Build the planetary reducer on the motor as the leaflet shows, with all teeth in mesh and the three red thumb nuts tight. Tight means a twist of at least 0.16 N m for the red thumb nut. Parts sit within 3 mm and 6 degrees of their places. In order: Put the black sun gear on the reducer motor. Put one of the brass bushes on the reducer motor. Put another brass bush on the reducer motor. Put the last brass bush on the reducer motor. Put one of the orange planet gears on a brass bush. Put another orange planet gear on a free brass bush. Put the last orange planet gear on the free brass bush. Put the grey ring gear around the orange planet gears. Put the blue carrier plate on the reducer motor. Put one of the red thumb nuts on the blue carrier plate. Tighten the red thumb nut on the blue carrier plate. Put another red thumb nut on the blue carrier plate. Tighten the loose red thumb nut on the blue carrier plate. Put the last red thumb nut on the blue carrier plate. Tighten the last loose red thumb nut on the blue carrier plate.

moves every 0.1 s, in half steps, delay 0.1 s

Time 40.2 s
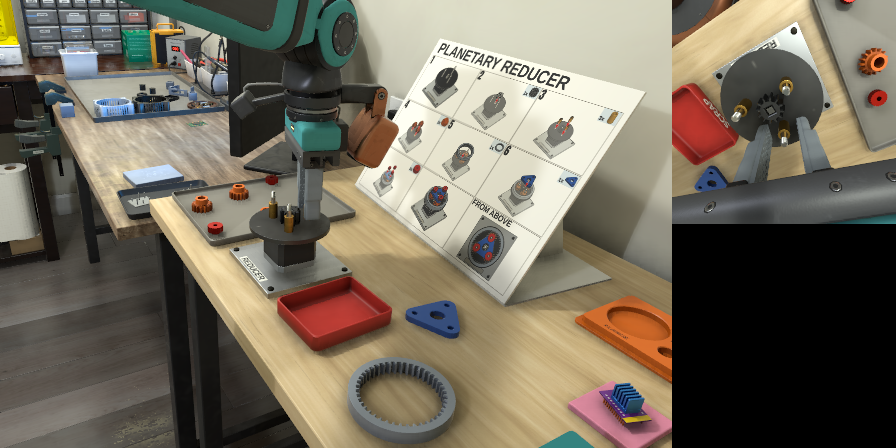C525 R494581424500600500472500596030

R499482498
R499454498
R495422503
R490396514500498500500
R475406536500496500500
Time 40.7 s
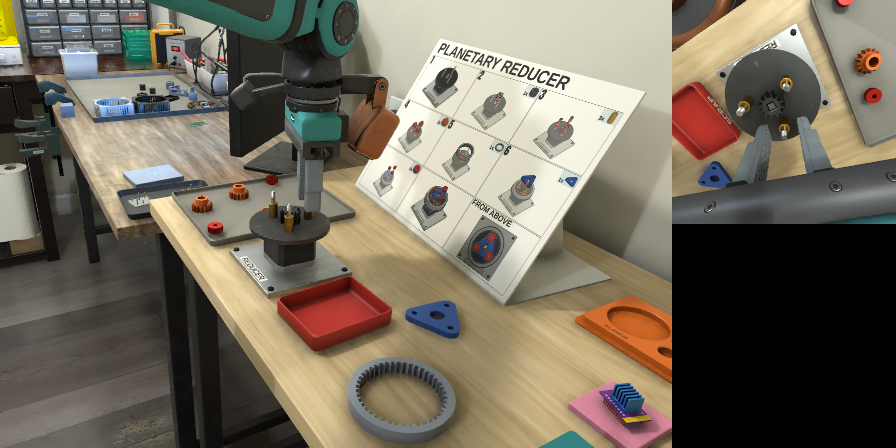C525 R494575424500600500472500596030

R457440568
R439486597500494500500
R430526612500494500500
R430554608500494500500
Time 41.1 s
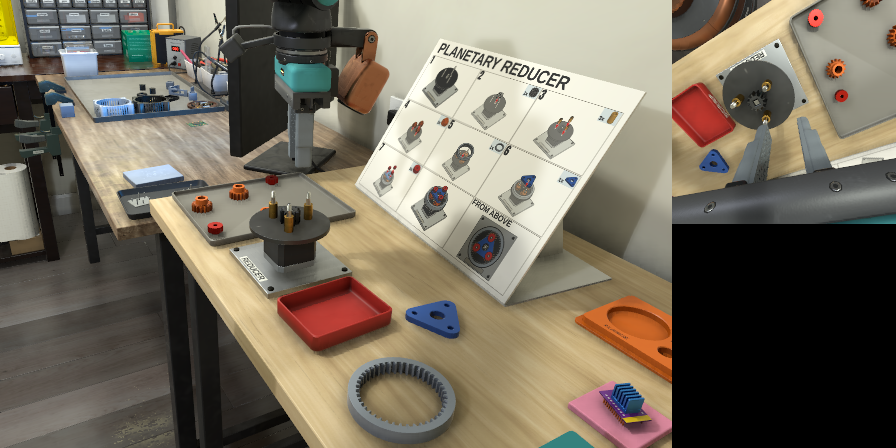C525 R488566434501600500469500595030

R437574597502494501500
R452586574502494501500
R466590550502494501500
R482582527
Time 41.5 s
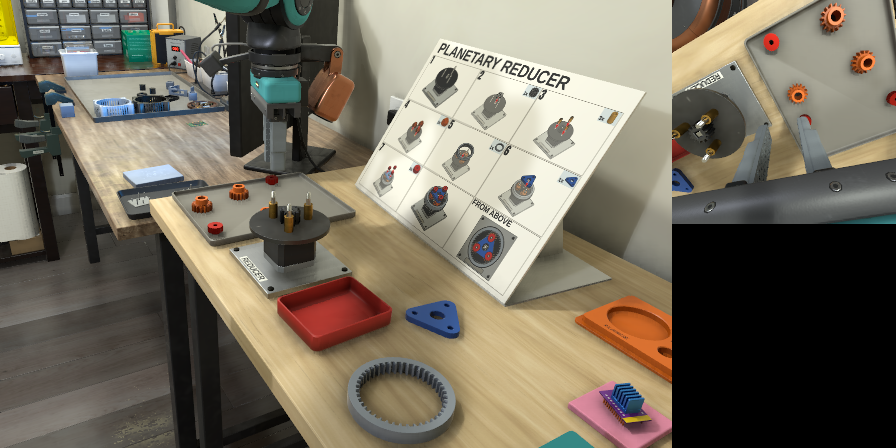C525 R478577449501600499466501594030

R490566509
R497544501
R499524497
hold
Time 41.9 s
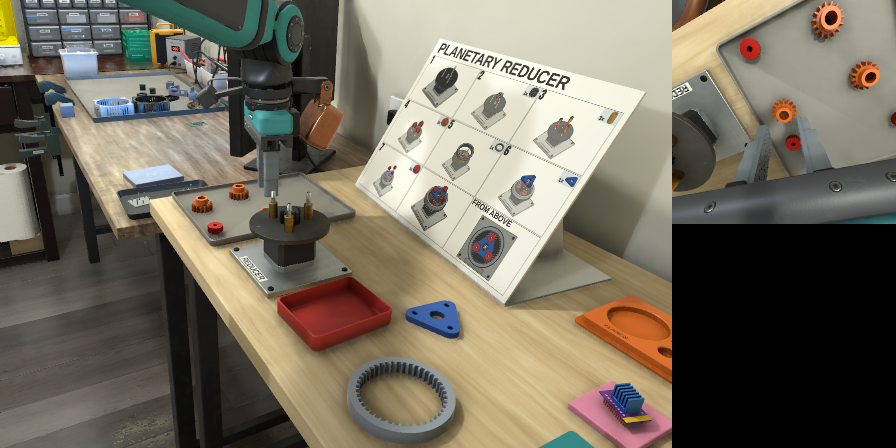C525 R477587452501600500465500594030

hold
hold
hold
R498510499
R498522499
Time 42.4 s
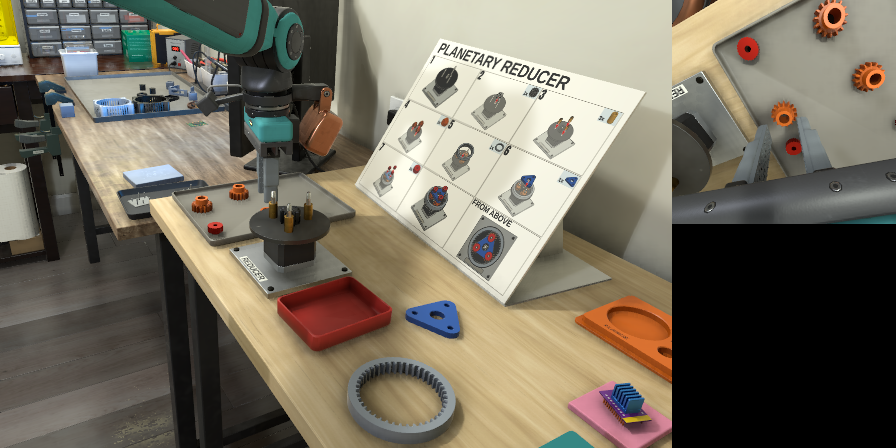C525 R477588452500600500465500594030

R496530499
R496532499
R497528497
R497524497
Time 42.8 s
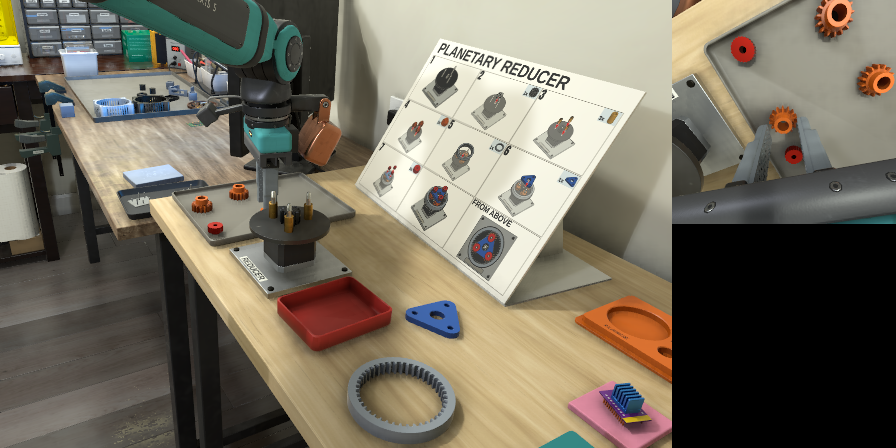C525 R476594452500600500465500594030

hold
hold
hold
hold
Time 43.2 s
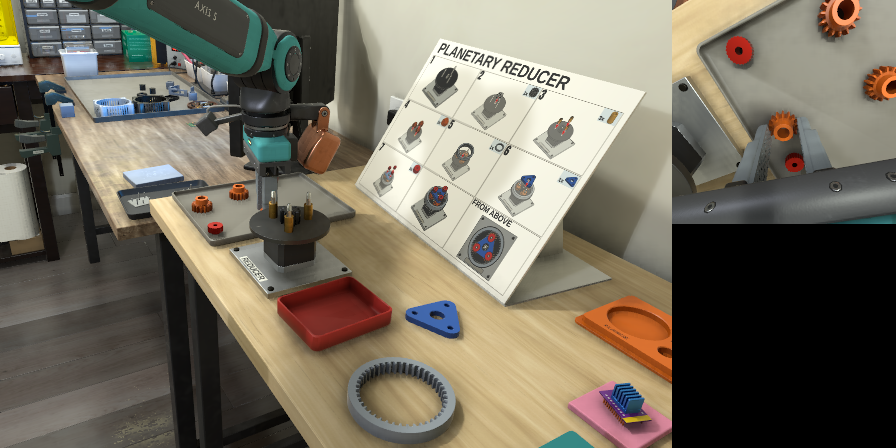C525 R476596452500600500465500594030

R501498498500500500470
hold
hold
hold
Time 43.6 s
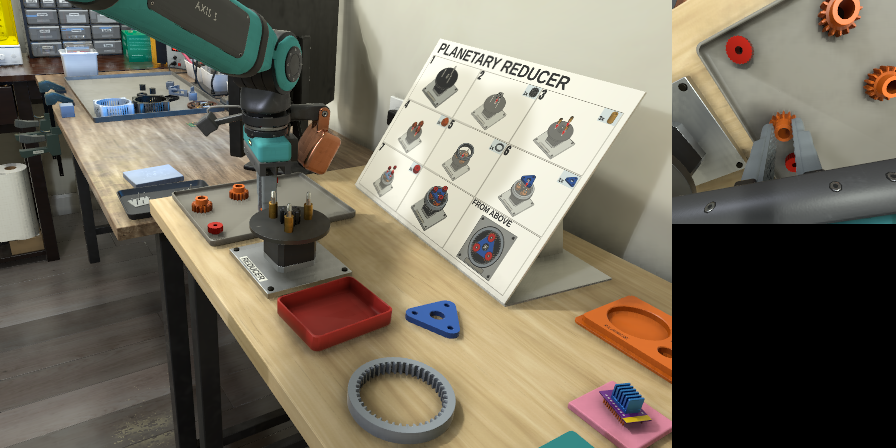C525 R476596452500600500465500594019

R499494497
R499478497
R499456497
R498436499
R500430500
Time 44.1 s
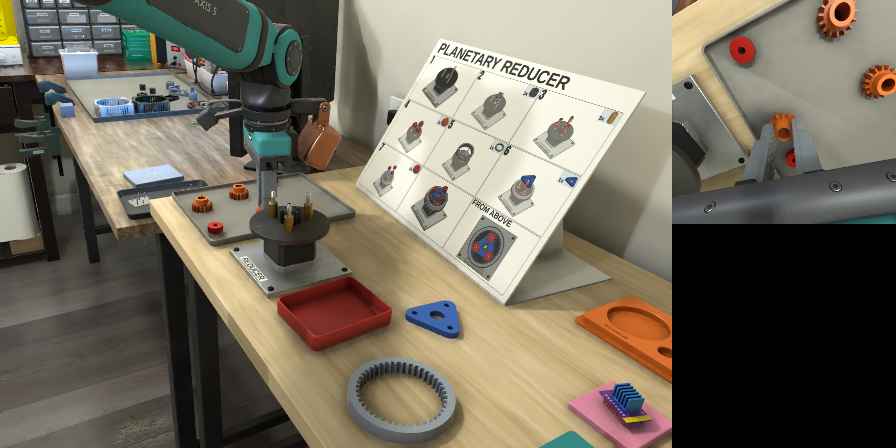C525 R476591452500600500465500594019

R498446499
R500466500
R499486497
hold
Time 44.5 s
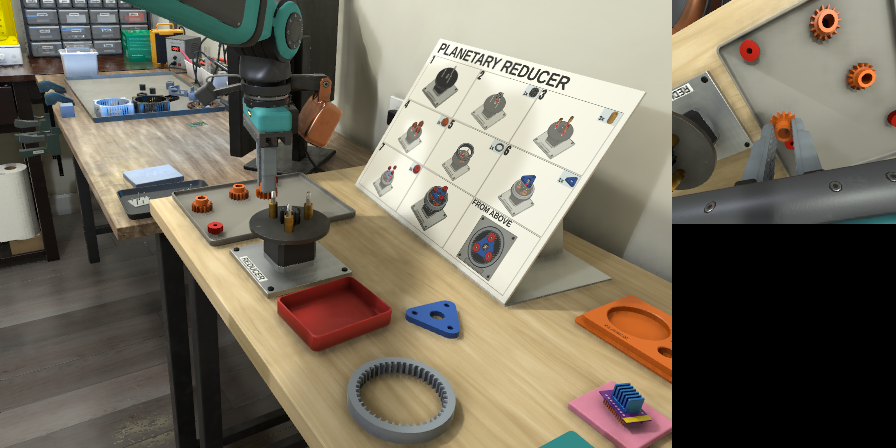C525 R476584452500600500465500594019

hold
R504470491500496500500
R507444481500492500500
R521418461500490500500
R534410440500488500500
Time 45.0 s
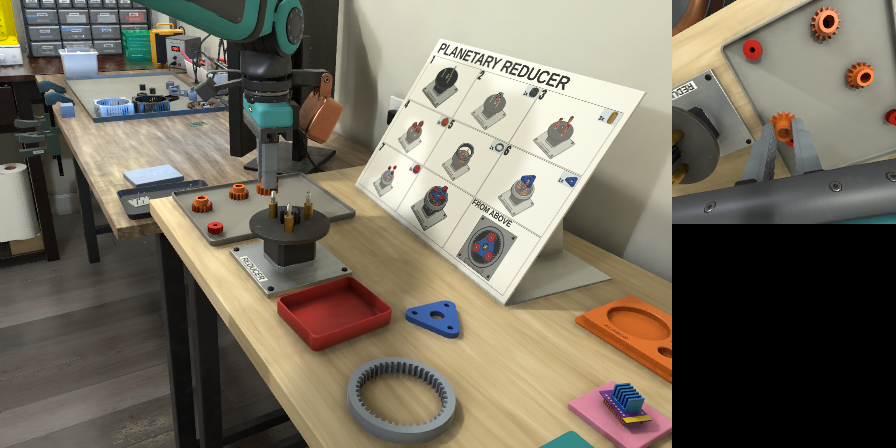C525 R477580451500600500463500593019

R549418418500488500500
R557430402500486500500
R563442394500486500500
R563454393500486500500
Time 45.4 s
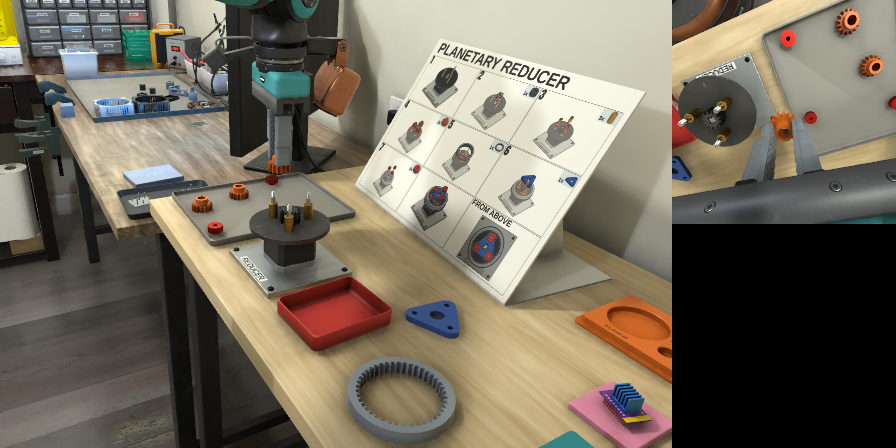C525 R484568439500600500457500590019

R555478407500488500500
R544502428498490499500
R526522452
R512532475498496499500
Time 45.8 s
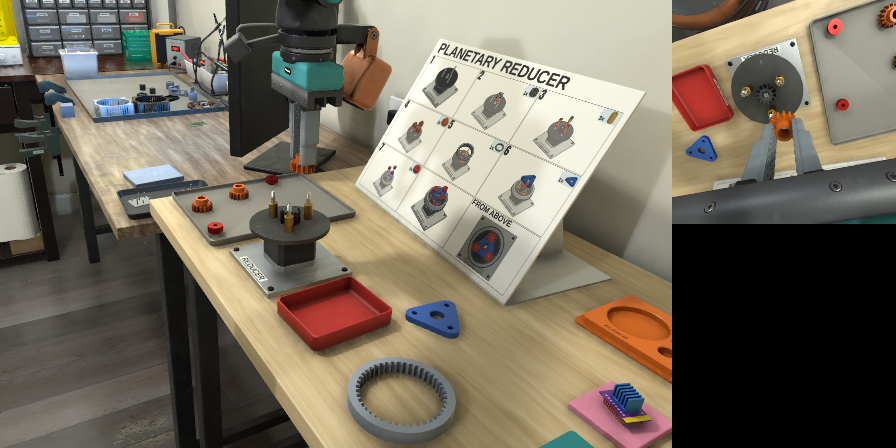C525 R493565425500600501451499587019

R501526489
hold
hold
hold
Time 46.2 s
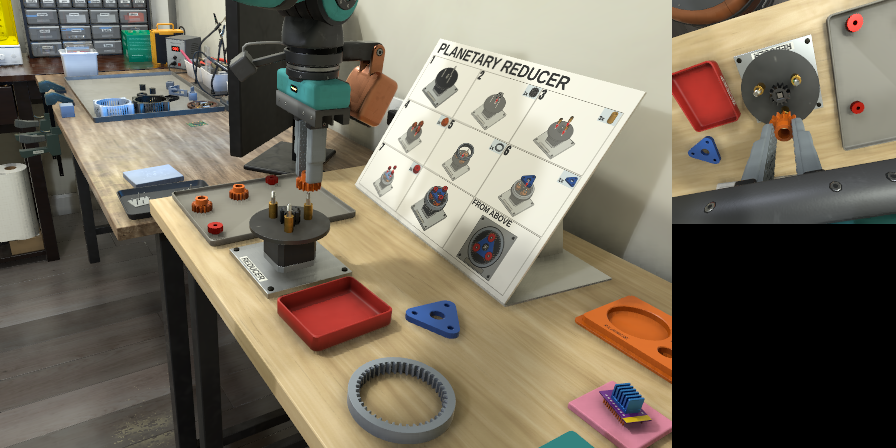C525 R494569424500600500450500587019

hold
R502508501493500512500
R505518503486500524500
R505524503485500526500
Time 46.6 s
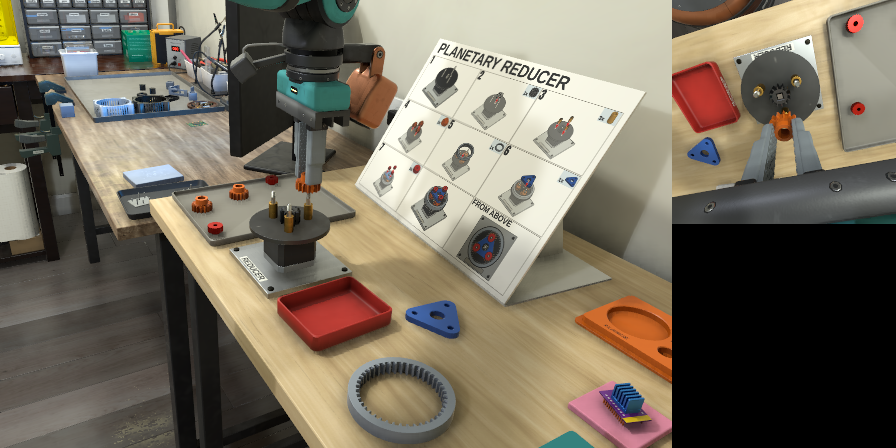C525 R494570424496600498450500587019

R503524502
R498516499
R498508496
R499504497
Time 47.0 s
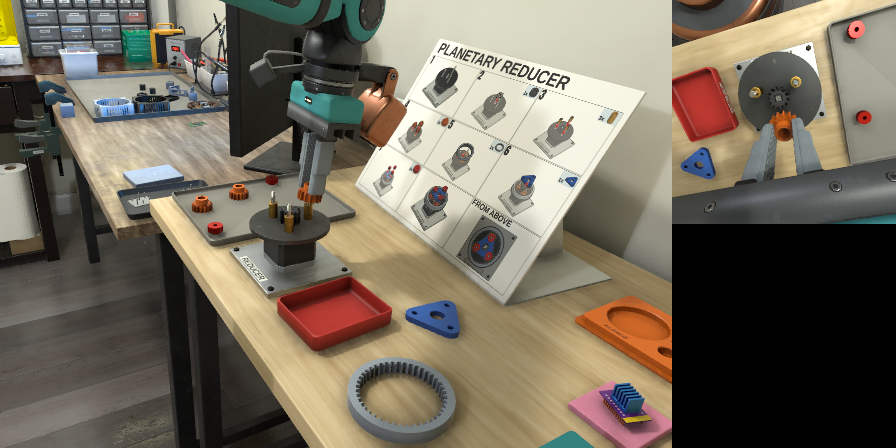C525 R494574424488599493450500587019

R501502498
hold
hold
hold
R497500498
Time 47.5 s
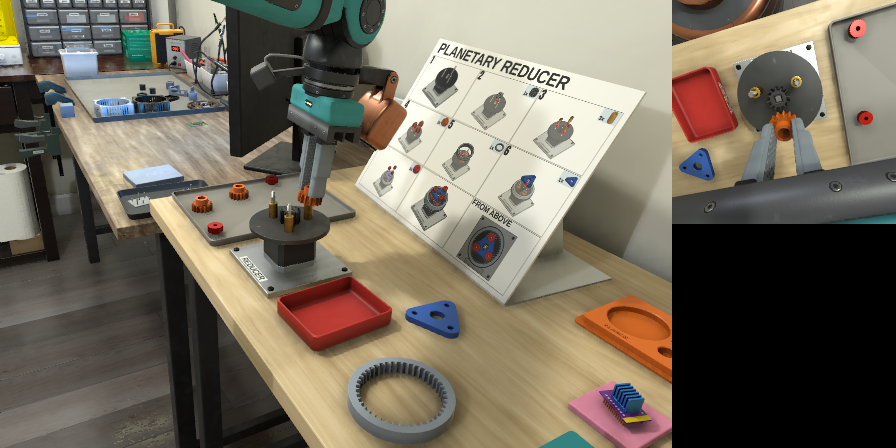C525 R495574424488599493450500587019

R497504498
R495504497
R494502494
R494502494502500497500
R496500495504500493500
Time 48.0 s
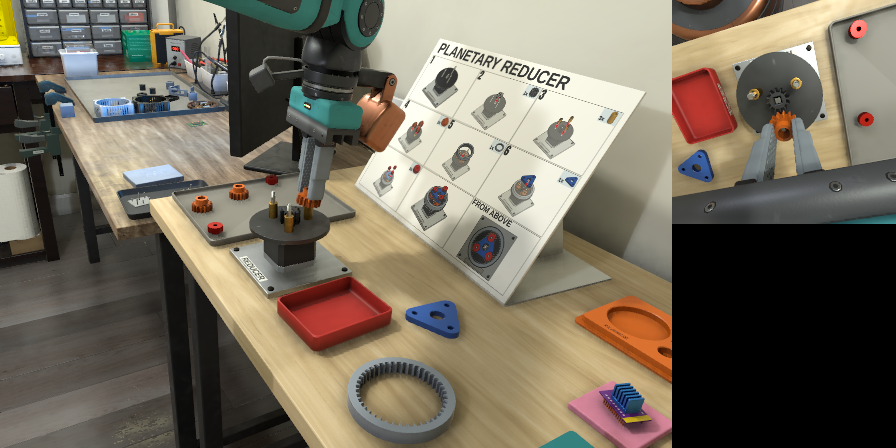C525 R494575424488599493450500587019

R496502495507500488500
R497504498509500484500
R499506497510500483500
R499510497509500484500
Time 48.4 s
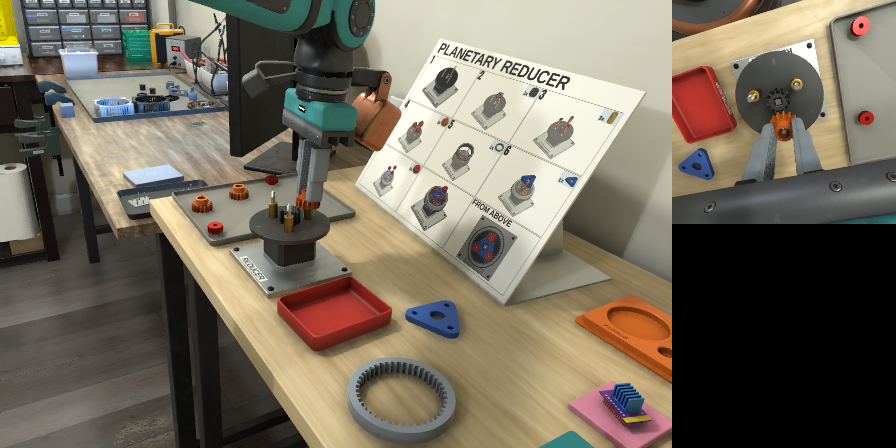C525 R494576424494600496450500587019

R501514498
R501516498
R498514499
R497514498
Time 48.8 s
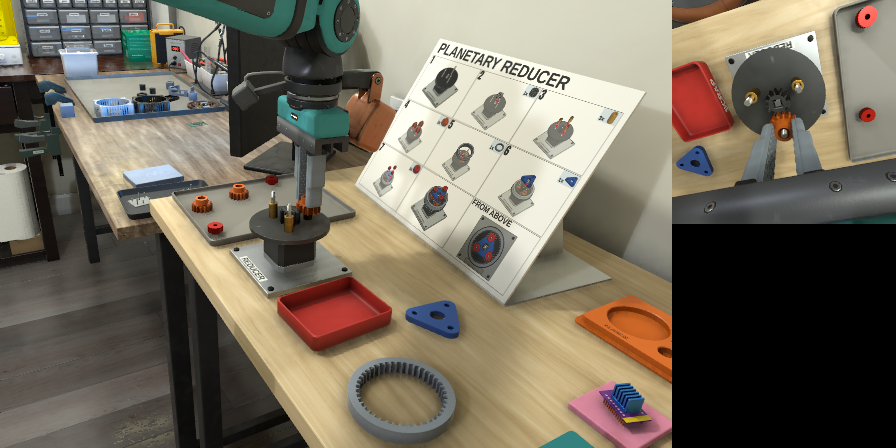C525 R494578424500600499450500587019

R497510498
R499508497
R499504497
hold
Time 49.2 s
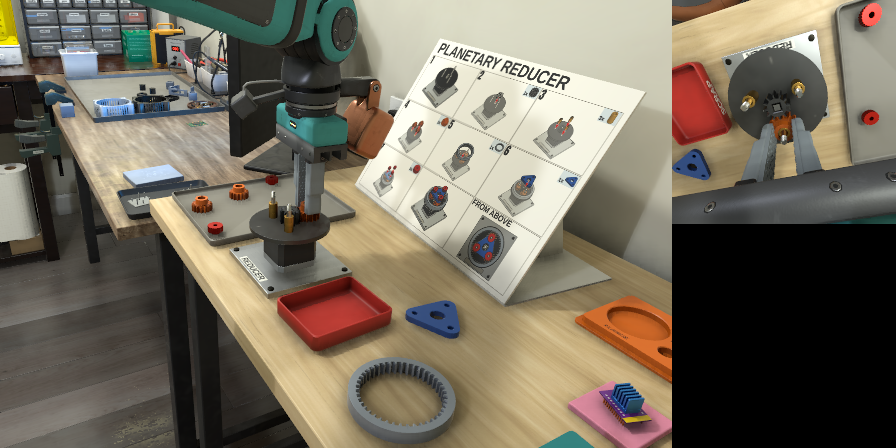C525 R494580424500600500450500587019

hold
R498500499502500501514
R498500499502500501512
hold
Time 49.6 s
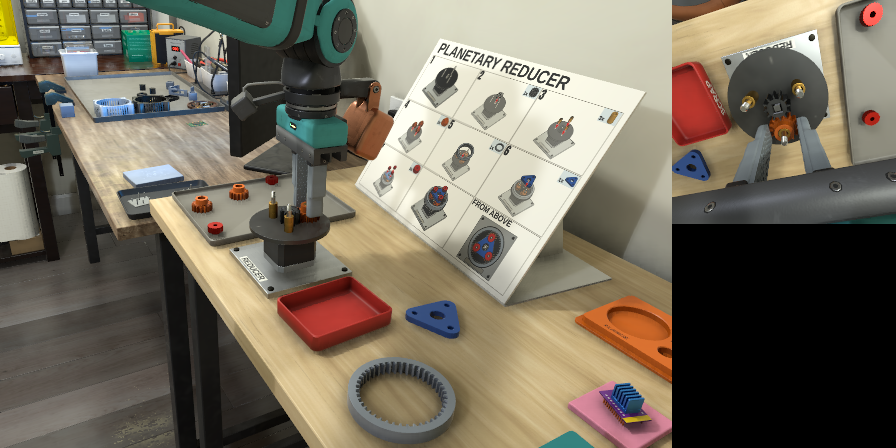C525 R494580424500600500450500587031

R499498497500500500497
hold
hold
R499482497
R499454497
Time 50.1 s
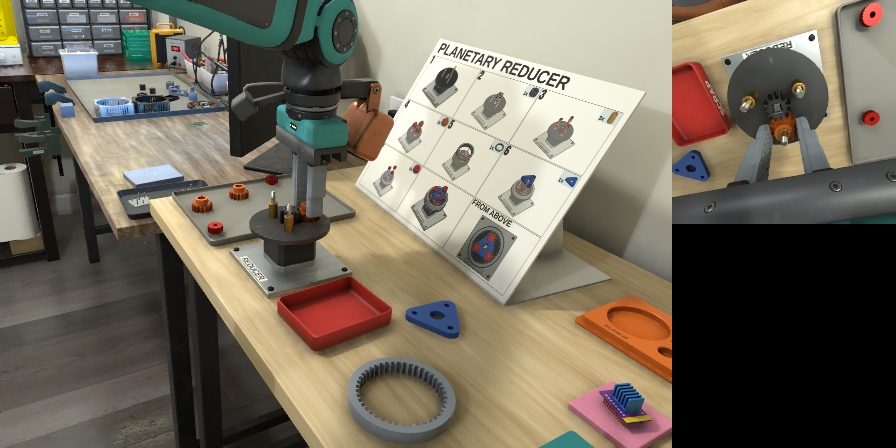C525 R494580424500600500450500587028

R492422502501504498500
R482400511501508498505
R460406530500516500500
R433434554500522500497
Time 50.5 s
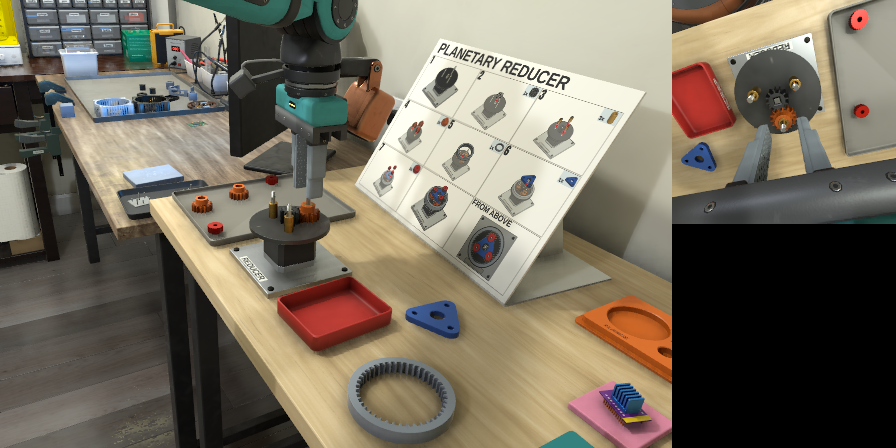C525 R492570425500600500452500588033

R410470575499526502500
R393500586500528500500
R386516587500530500500
R385524587502530501500
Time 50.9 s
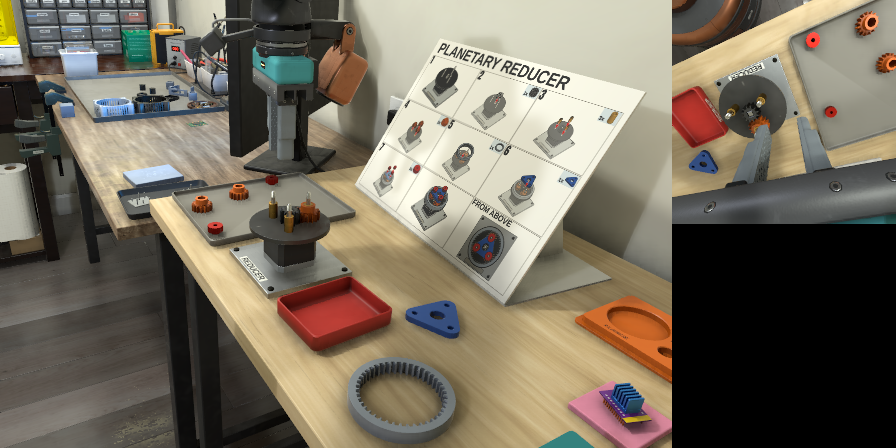C525 R480565436500600500464500593030

R387530585502530501500
R388538584501530503500
R395550581501530502500
R405564577502532502500
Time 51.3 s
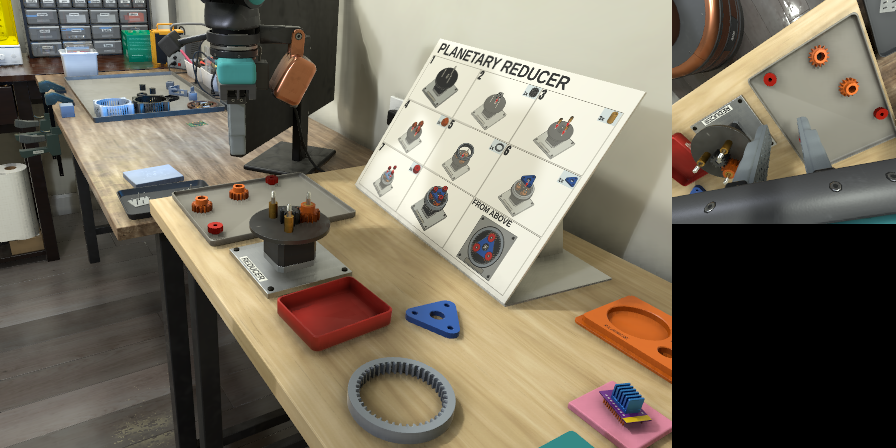C525 R462569449501600500480500598030

R423576563500530500500
R447580545500526500500
R467576525500520500500
R483562509
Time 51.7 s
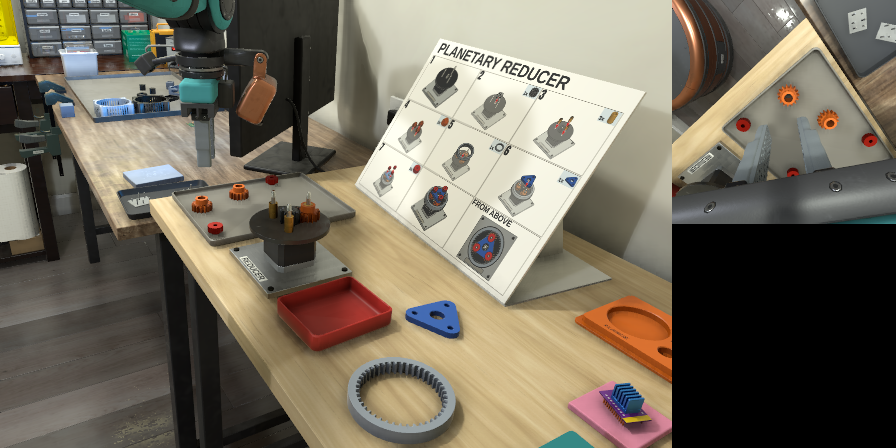C525 R451581459501600499495501600030

R492542500
R496524496
hold
hold
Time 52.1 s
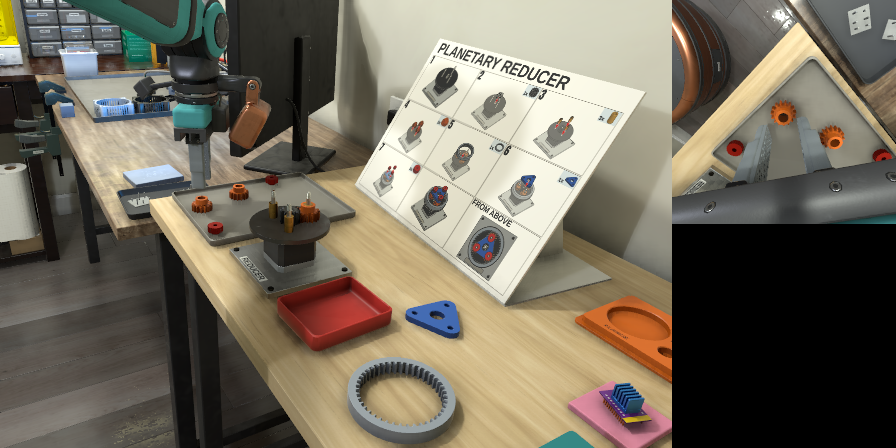C525 R449588460500600499499501600030

hold
hold
R498510498
R498520498
R498530498
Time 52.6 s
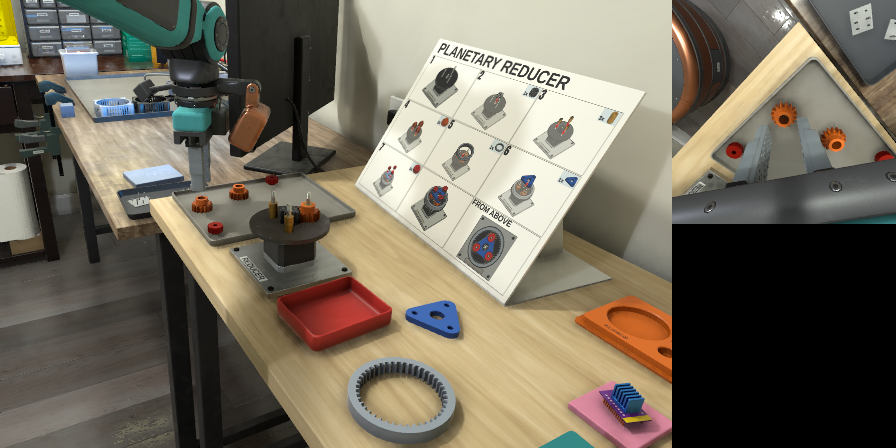C525 R449590460500600500499500600030

R498532498
R498530498
R500524498
R500514500
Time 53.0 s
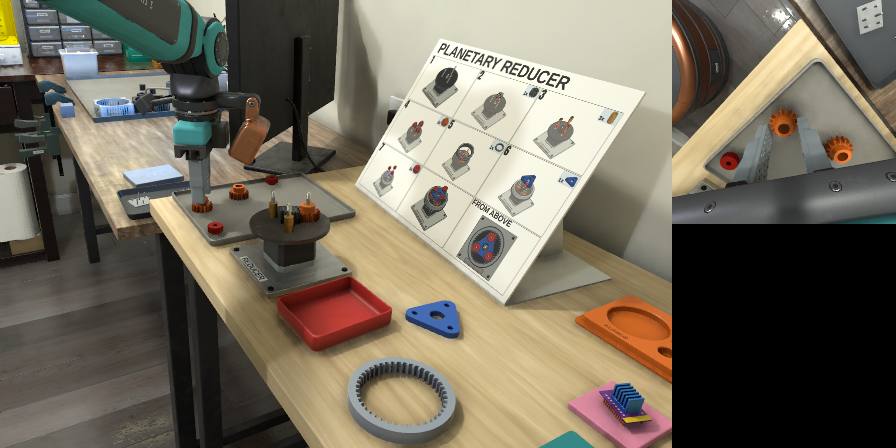C525 R449595460500600499499501600030

hold
hold
hold
R498498496502500500470
hold
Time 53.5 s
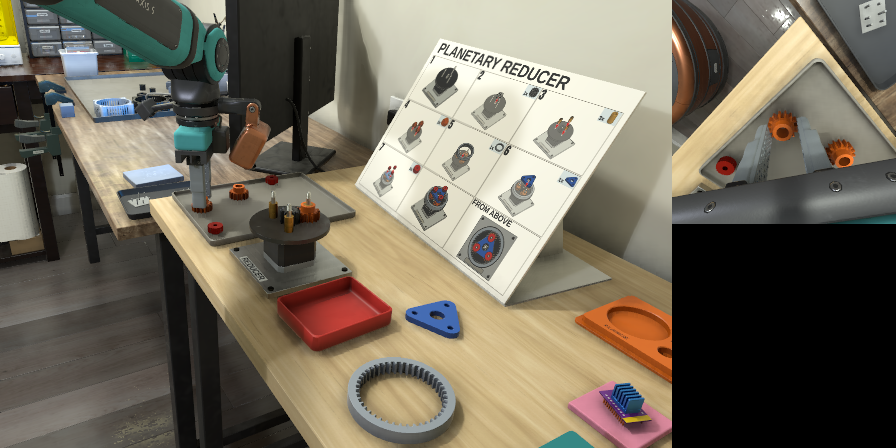C525 R449596460500600500499500600030

hold
R500498498500500500500
R500494498
R500478498
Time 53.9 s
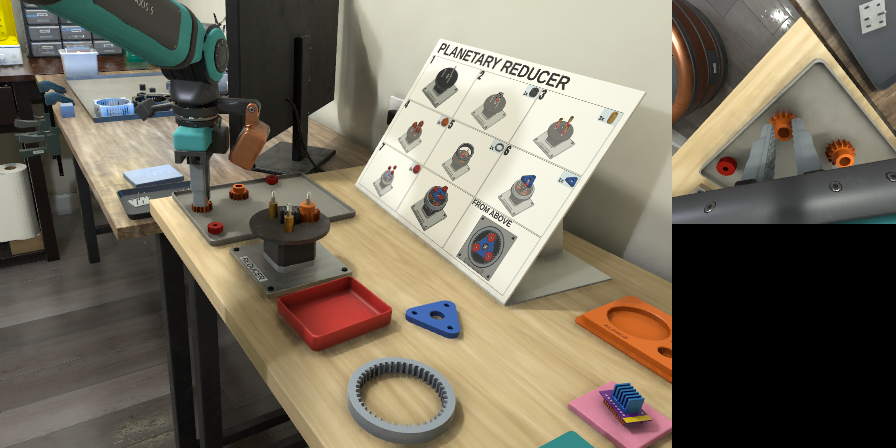C525 R449596460500600500499500600019

R500458498
R498438498
R498428498
R498444498
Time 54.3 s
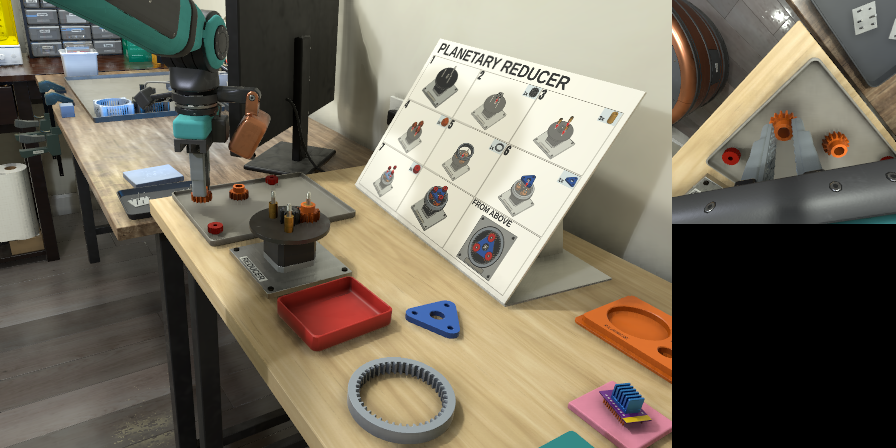C525 R449588460500600500499500600019

hold
R500486498
hold
hold
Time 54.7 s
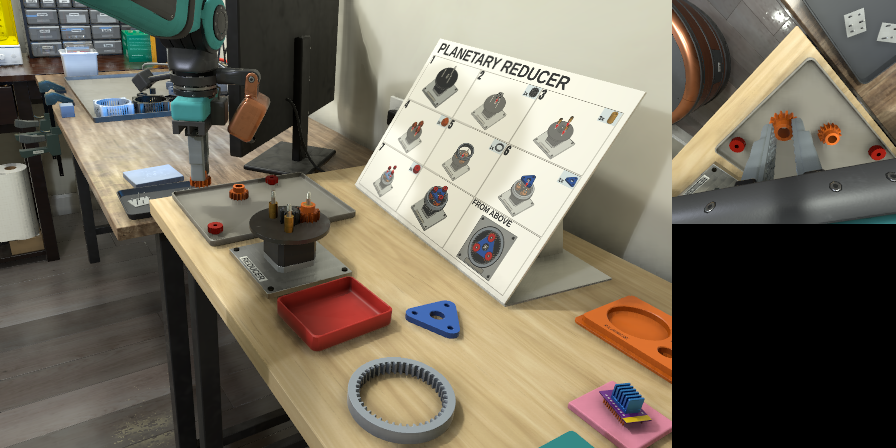C525 R449585460500600500499500600019

hold
R506468492500508500500
R514440482500518500500
R536418460500526500500
R555416437500532500500
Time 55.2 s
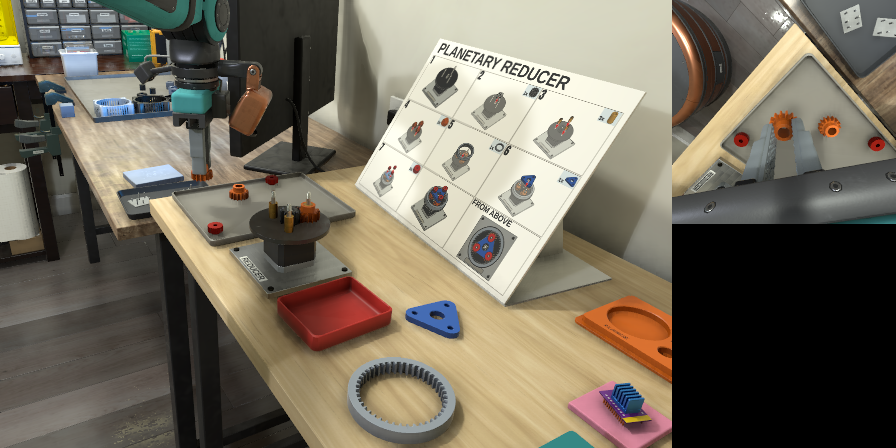C525 R451578458500600500506500600019

R575428416500534500500
R589444401500534500500
R593452391500534500500
R594460388500534498500
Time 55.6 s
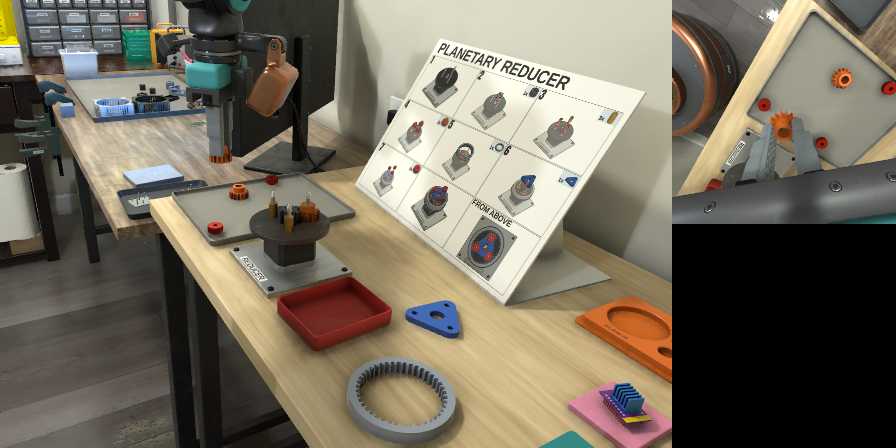C525 R464569445499600501523500597019

R593462389500534498500
R590470395499534498500
R578488412497532499500
R559510432497528499500
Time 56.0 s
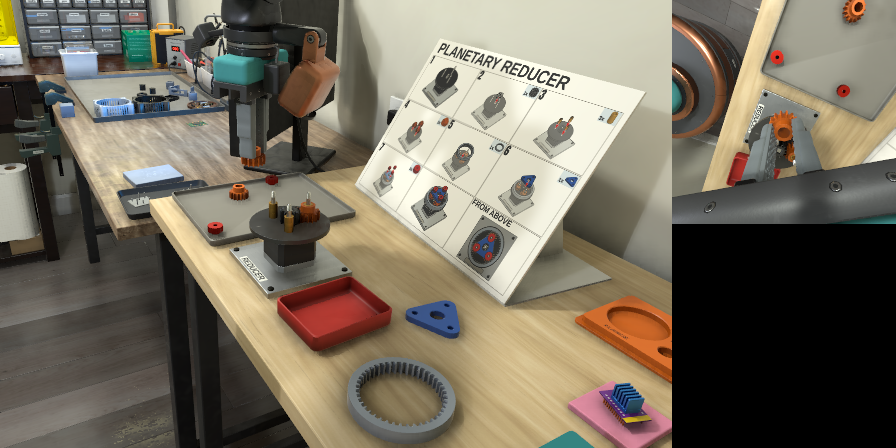C525 R478564429500600501541499591019

R536528458497520499500
R518534478
R508526489
hold
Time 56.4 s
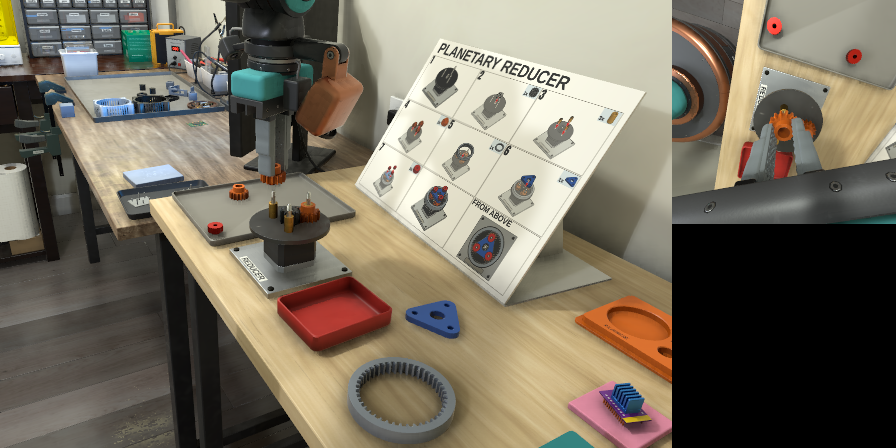C525 R482568424500600500548500587019

hold
hold
hold
R496510500492500486500
R494520501486500476500
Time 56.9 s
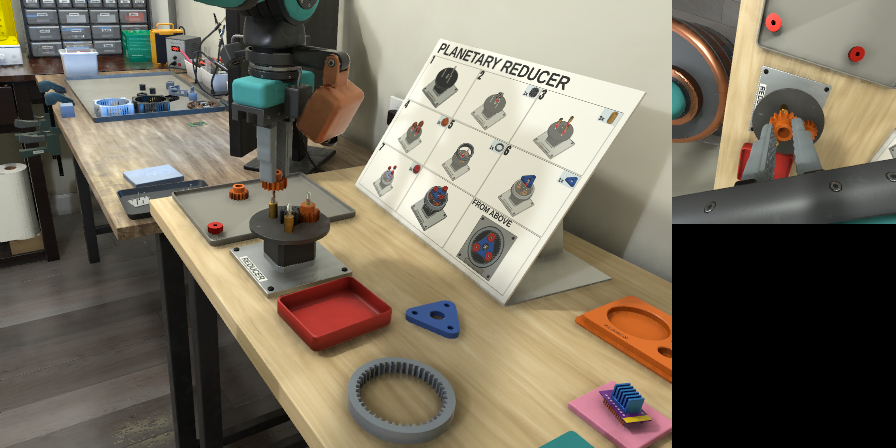C525 R483569423501600499549500587019

R492526502487500473500
R496524500
R497516499
R499510498
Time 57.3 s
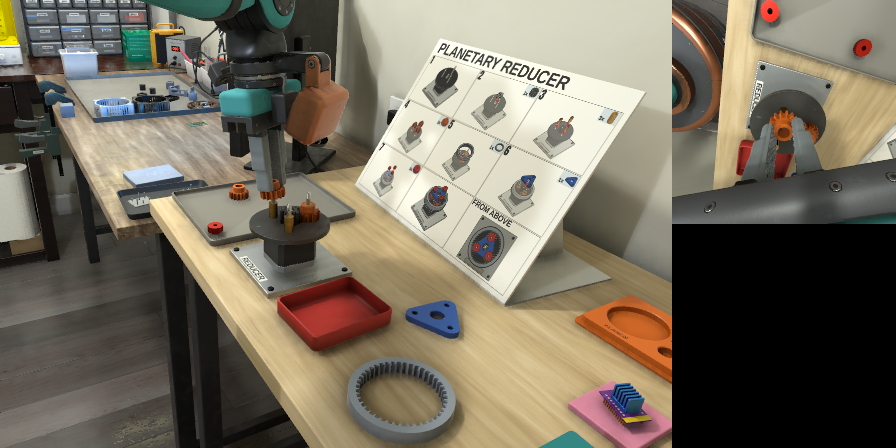C525 R482573424512599494549500587019

hold
hold
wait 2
R501502497
R500504496
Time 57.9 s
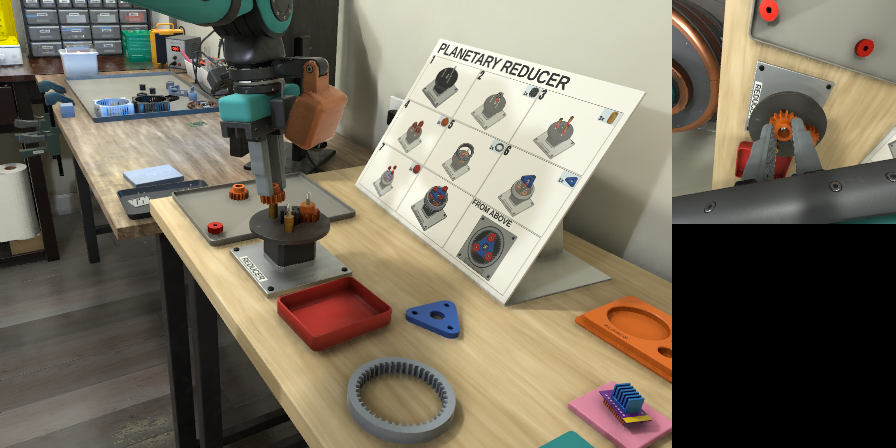C525 R482574424513599494549500587019

R502504495
R503502494
R504500495502500503500
R503502496504500507500
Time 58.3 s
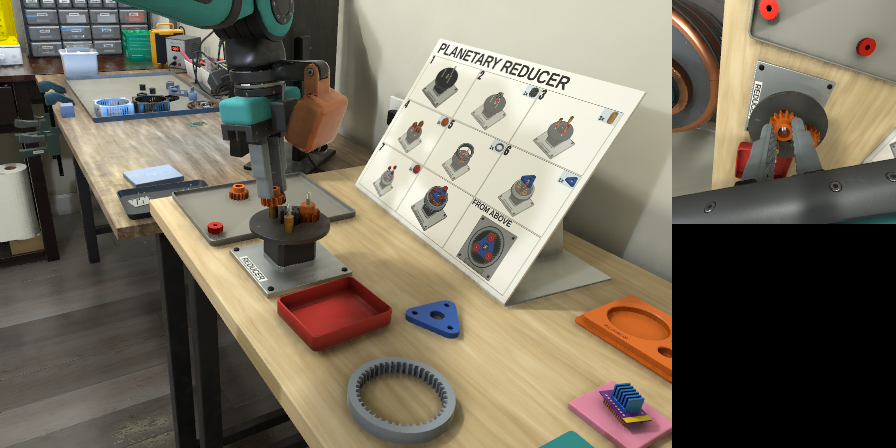C525 R482575424512599494549500587019

R503502496506500510500
R501504497508500514500
R499506498509500516500
R500510500509500516500
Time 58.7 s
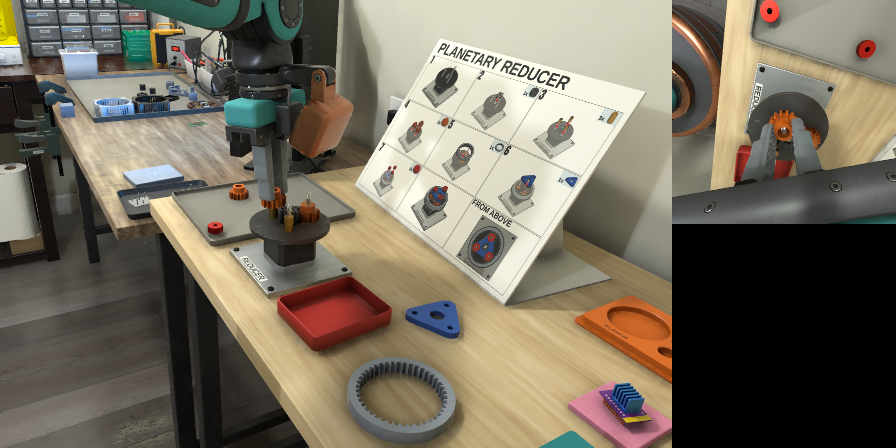C525 R482576423506600497549500587019

R499514498
R499516498
R499516498
R497514499
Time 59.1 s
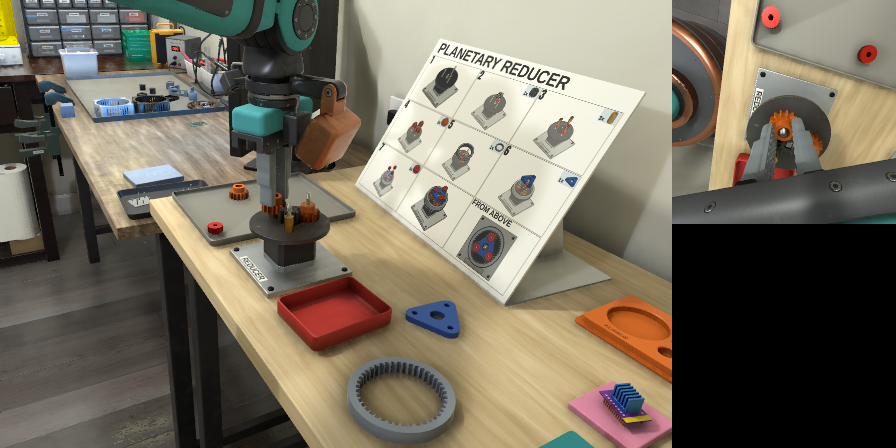C525 R482578424500600500549500587019

R497512499
R497508499
R498504497
hold
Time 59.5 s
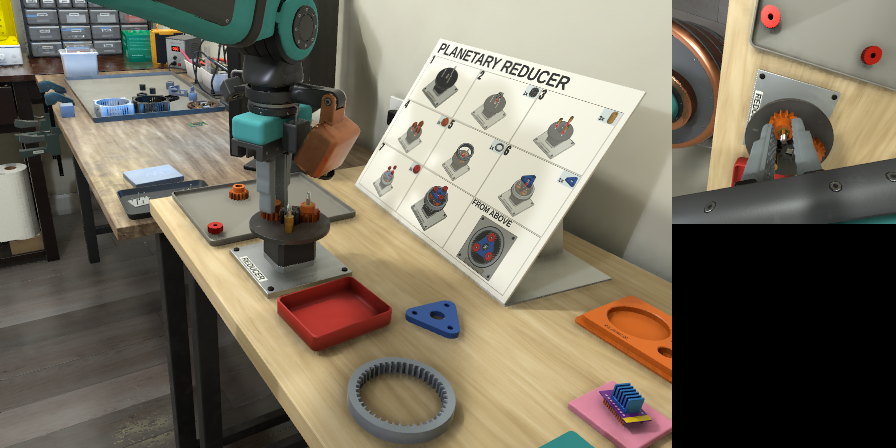C525 R482580424500600500549500587019

hold
R499502498
R499502498500500500515
R499502498500500500512
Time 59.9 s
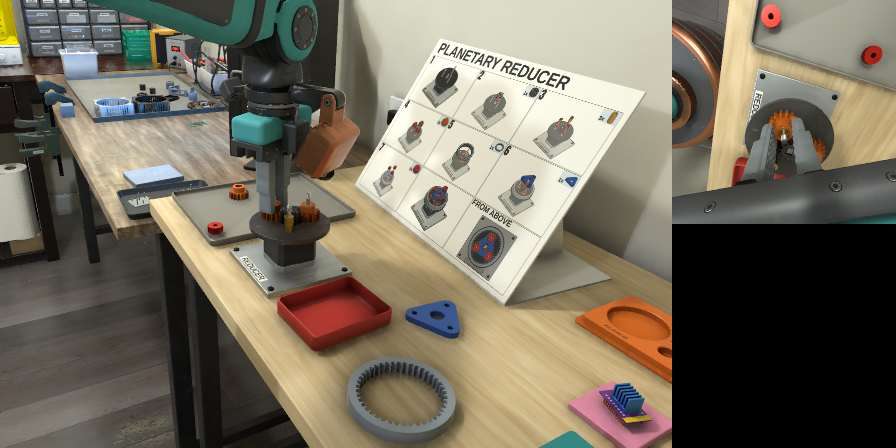C525 R482580424500600500549500587019

hold
hold
R499494498
R499468498
R499434503500498500500
